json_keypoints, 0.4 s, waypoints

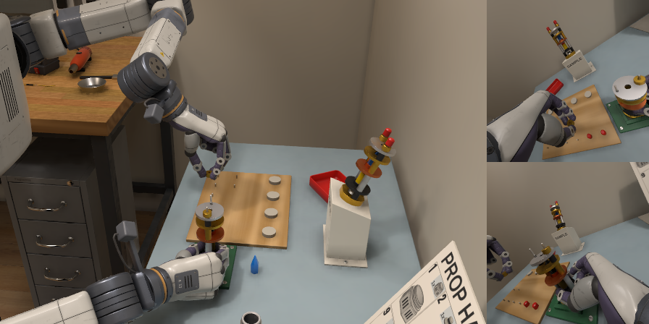R 539 -107 864, 5 93 -36, 99 -1 12, 7, tips 22 31 124, 17 63 125, 6 43 72, -10 40 64, -21 39 58. L 515 31 948, 2 1 -100, -98 -22 -2, 5, tips 15 -36 124, 24 -56 126, 6 -56 125, -10 -43 56, -22 -42 51. Base. Camera 677 -840 1475, -9 86 -50, 99 11 1
{"right": {"points": [533.0, -218.8, 906.8, 525.6, -106.7, 862.5, 552.9, -106.9, 865.8], "thumb": [21.9, 30.6, 123.8], "index": [17.0, 62.7, 124.9], "middle": [5.8, 43.4, 72.1], "ring": [-10.1, 40.0, 64.5], "little": [-21.1, 38.9, 58.2]}, "left": {"points": [512.2, 29.8, 1067.8, 502.7, 28.2, 947.5, 526.9, 33.6, 948.1], "thumb": [14.8, -36.3, 123.8], "index": [24.4, -55.9, 125.6], "middle": [5.6, -56.5, 124.5], "ring": [-9.7, -43.1, 55.6], "little": [-22.1, -41.7, 51.0]}, "base": [0.0, 0.0, 0.000]}

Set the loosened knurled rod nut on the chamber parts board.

{"right": {"points": [533.9, -218.1, 895.6, 525.0, -106.8, 849.4, 553.1, -106.9, 852.3], "thumb": [14.8, 29.6, 123.9], "index": [15.0, 63.4, 125.1], "middle": [6.2, 43.4, 71.9], "ring": [-10.3, 40.2, 64.3], "little": [-21.0, 39.3, 57.6]}, "left": {"points": [504.1, 76.6, 998.0, 496.5, 76.3, 877.8, 516.5, 76.6, 878.2], "thumb": [16.8, -48.3, 119.5], "index": [22.1, -48.7, 122.5], "middle": [5.5, -51.6, 122.3], "ring": [-9.8, -43.3, 55.5], "little": [-21.7, -41.7, 51.0]}, "base": [-0.1, 0.0, 0.000]}
